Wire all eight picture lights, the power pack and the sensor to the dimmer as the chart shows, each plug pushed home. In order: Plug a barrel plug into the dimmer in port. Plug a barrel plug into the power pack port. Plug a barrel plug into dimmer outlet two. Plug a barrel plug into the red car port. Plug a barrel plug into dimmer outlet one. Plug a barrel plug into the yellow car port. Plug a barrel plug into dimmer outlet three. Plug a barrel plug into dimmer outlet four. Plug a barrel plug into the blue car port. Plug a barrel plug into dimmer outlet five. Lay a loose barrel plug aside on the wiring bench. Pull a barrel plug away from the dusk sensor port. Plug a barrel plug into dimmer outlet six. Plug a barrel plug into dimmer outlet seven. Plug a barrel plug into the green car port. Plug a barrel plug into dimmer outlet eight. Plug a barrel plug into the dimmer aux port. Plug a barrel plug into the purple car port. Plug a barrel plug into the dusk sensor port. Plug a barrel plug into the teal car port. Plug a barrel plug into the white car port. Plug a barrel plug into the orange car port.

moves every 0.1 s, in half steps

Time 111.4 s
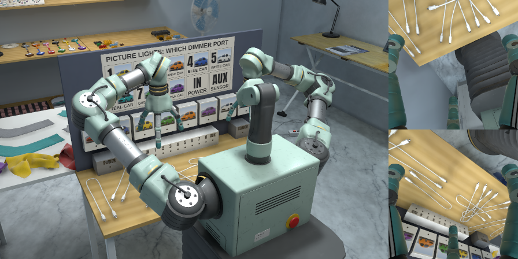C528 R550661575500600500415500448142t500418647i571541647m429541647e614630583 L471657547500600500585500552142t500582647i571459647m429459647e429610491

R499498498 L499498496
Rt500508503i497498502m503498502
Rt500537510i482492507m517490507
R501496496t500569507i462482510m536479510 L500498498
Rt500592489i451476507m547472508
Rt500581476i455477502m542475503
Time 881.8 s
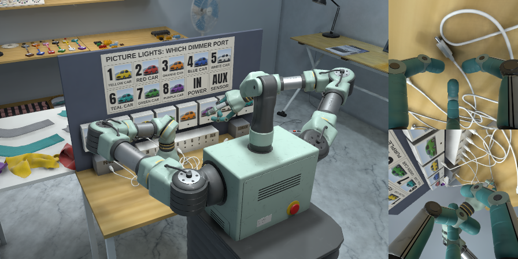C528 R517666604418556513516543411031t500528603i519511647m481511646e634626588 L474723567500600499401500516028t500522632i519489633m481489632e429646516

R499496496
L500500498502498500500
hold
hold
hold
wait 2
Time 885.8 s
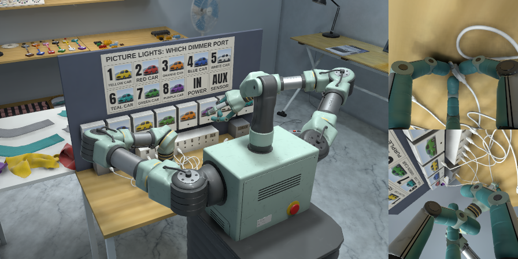C528 R517666604418556513516543411032t500528602i519511647m481511646e634626588 L473728559500600500400500510015t500517632i512493633m487492632e425650512

Li498502498m502502499
Li499502499
hold
L500494498
L500486498
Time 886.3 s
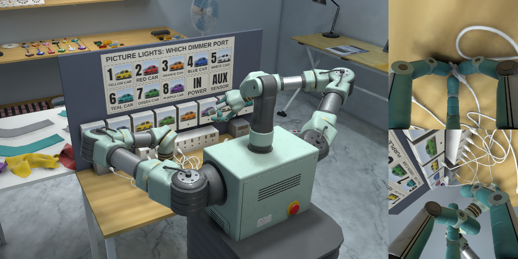C528 R517666604418556513516543411032t500528602i519511647m481511646e634626588 L473728559500600500400500510014t500517632i512493632m488493631e425650512

L500480498t500497499
L499476496i498503499m501502499
L499474496
L499474496
L500480498
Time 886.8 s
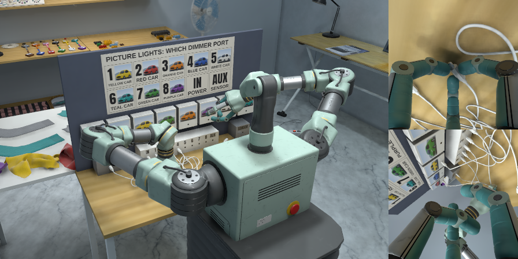C528 R517666604418556513516543411031t500528603i519511647m481511646e634626588 L473724559500600500400500510013t500517632i511493632m488493631e425647511

Lt500497498
hold
L499496498
Lt500496498i498504498m502503499
hold
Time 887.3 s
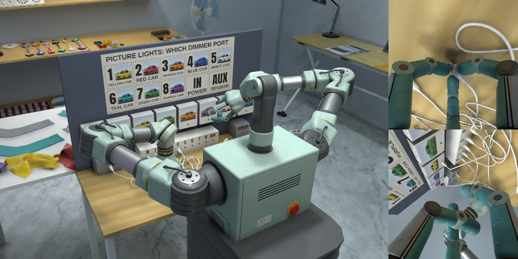C528 R517666604418556513516543411032t500528602i519511647m481511646e634626588 L473722559500600500400500510013t500516632i511493632m488493631e425646511

R497498495 L500488498500502500500
R492500492500498502500 L500472500500504500500e502478500
R487502487500496502500 L500450502500508500500
R483504484500496502500 L497434503500512500500
R481506483498496501500 L496426507500520500500
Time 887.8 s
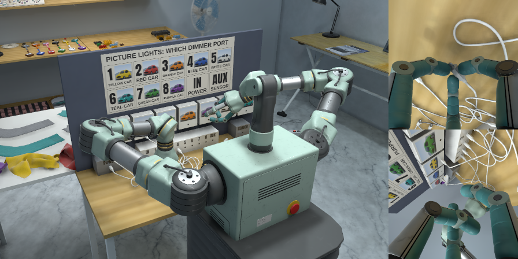C528 R515666603417555511517543411032t500528602i519511647m481511646e633626589 L473715560500600500401500514013t500516632i511494632m489493632e425641511

R479504483498496501500 L497430514500528502500
R477504484499496504500e477494511 L496440518501534504500
R477504484499496504500 L497452520503536507500
R479506485499496504500 L497462520504538509500
R479504483498496501500 L498470518506538510500
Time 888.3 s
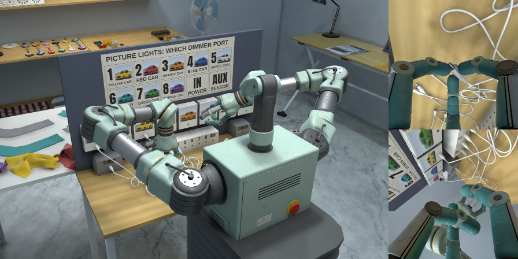C528 R510668600416554508519542411031t500528602i519511647m481511646e629625591 L472703564496600501408496539012t500516632i511494632m489493632e428630512

R479504485498496501500 L498474518506538512500
R479504485498496501500 L496478518507536512500
R479506485499496504500 L498480518507536512500
R479506483499496504500 L498482516510536510500
R479506483499494504500 L499482514510536510500i499503499m501503498
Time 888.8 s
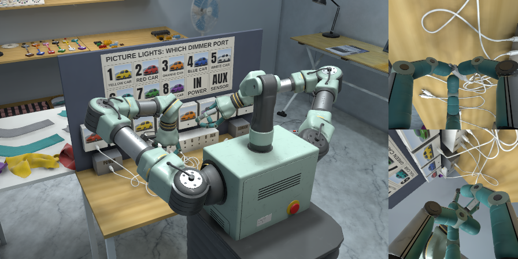C528 R505670597415552504521541411031t500528603i519511647m481511646e625626593 L472698569489599509424486563012t500516632i511494632m489493632e431625513

R479506483 L497482514512536511500
R477504482500496502500 L497484514512538509500
R477504482498496501500 L497486514512538509500
R477506482498496501500 L495486511513536507500
R479504485497496503500 L495484511513536507500
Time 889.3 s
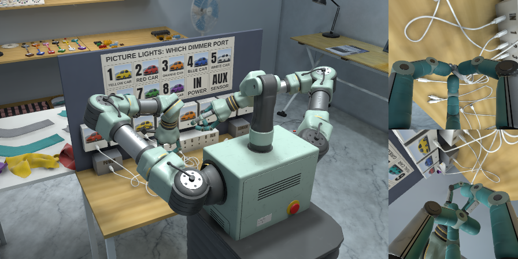C528 R501671594414551500524540411032t500528602i519511647m481511646e620627595 L471695573485597521446474580012t500516632i511494632m489493632e431622512

R479504485499496504500e475504509 L494486509513536507500
R481504485499496504500 L494486509513536507500
R479506483500496502500 L494486509513536505500
R479504483498496501500 L496486509514538503500
R479504483498496501500 L494486509514536503500
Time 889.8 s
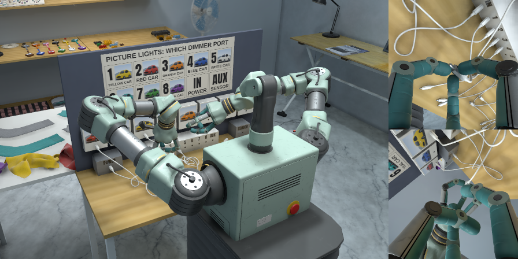C528 R496673591413549497525539412032t500528602i519511647m481511646e616629597 L470692576489593534472464589012t500516632i511494632m489493632e428622507

R479504485497496503500 L494488507516536504500
R479506483499496504500 L494486509516536502500
R479506483500496502500 L494486507516536500500
R479506483498496501500 L492488506515536499500e474514469
R479504485498496501500 L492488506515536499500
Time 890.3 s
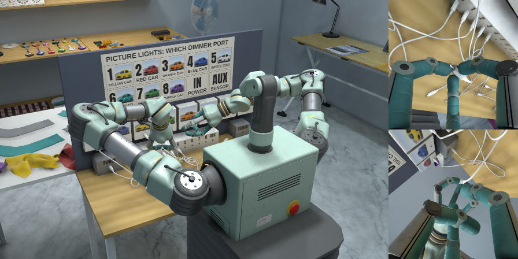C528 R491675588412547493528538412031t500528603i519511647m481511646e611631599 L469690579499588547498453588012t500516632i511494632m489493632e422624500

R479504485497496503500 L492488508516536500500
R479506485499496504500 L492490508517536498500i500502500
R481506483500496502500 L492490506517536496500
R483504486500496502500 L492490506515536495500
R490502490 L492492506515536495500
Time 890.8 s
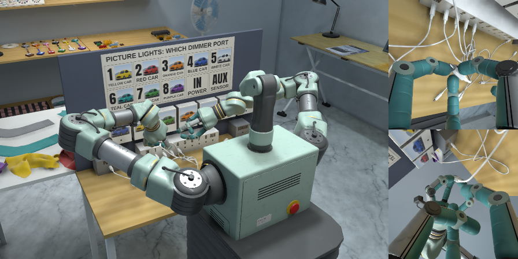C528 R487676585412546490530538412031t500528602i519511647m481511646e607634601 L467688581515582555522443579012t500516632i511494632m489493632e416630493

R496500493 L493494504516536493500
L494494507516536491500
L493496504516536491500
L492496506514532493500
L493496504512528493500
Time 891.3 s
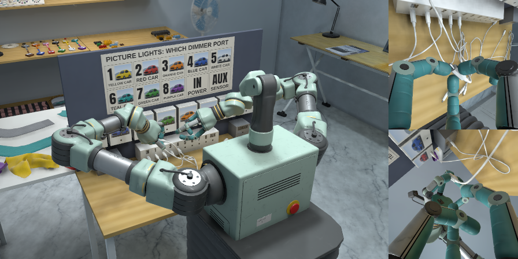C528 R486676584412545489530538412032t500528602i519511647m481511646e606635601 L466687583535574558538433563012t500516632i511494632m489493632e412638487

L495496503510520494500
hold
hold
hold
hold
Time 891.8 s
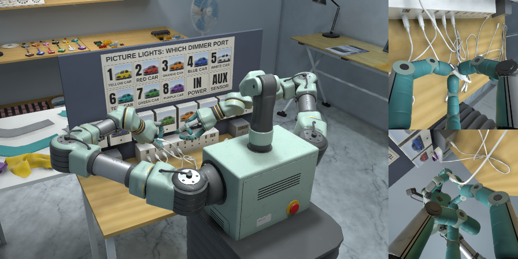C528 R486676584412545489530538412032t500528602i519511647m481511646e606635601 L465687584542570557542429557012t500516632i511494632m489493632e411641486

hold
hold
L505500497
hold
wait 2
R493504496501496502500
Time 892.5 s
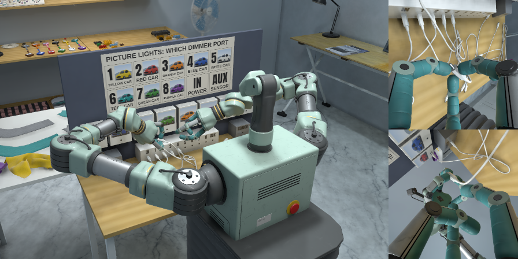C528 R486676585411545489530538412032t500528602i519511647m481511646e606635601 L466687584542571557542429557012t500516632i511494632m489493632e411641486

R482510496505494505500
R472518496506492510500
R466520496508492510500
R462522495506492510500e459528509
R460520497
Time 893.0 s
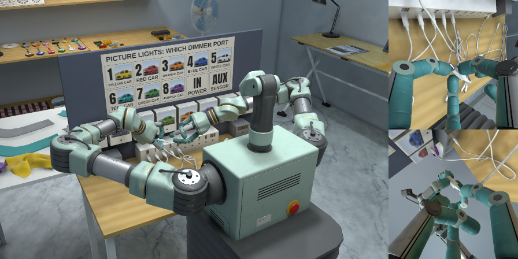C528 R479681584410540485533543416031t500528603i519511647m481511646e601640603 L466687584542571557542429557012t500516632i511494632m489493632e411641486

R458520496
R457516498
R462512497
R470510497
R484506498
